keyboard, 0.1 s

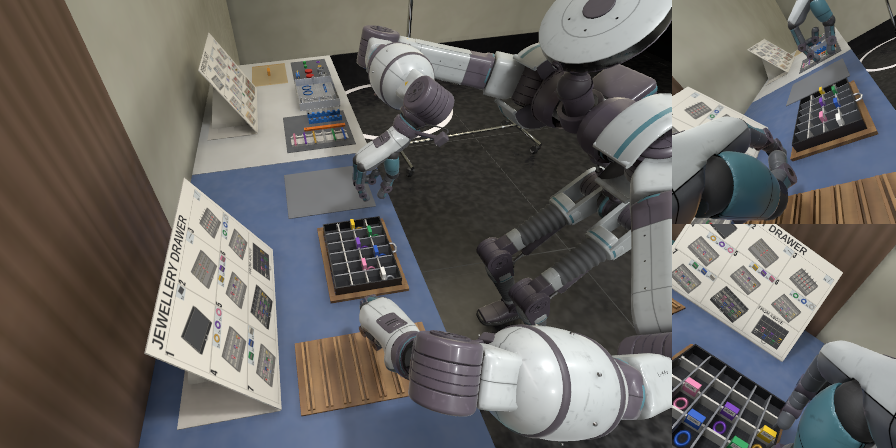R 62 604 761, -4 100 0, -99 -4 -17, 7, tips 21 38 153, 24 77 155, 9 54 93. L 46 652 374, -11 98 18, 51 21 -84, 0, tips 45 -96 117, 40 -136 150, 7 -50 80. Base. Camera 742, -4 68 73, 100 5 0

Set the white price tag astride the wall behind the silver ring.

R> a2 w24 q2
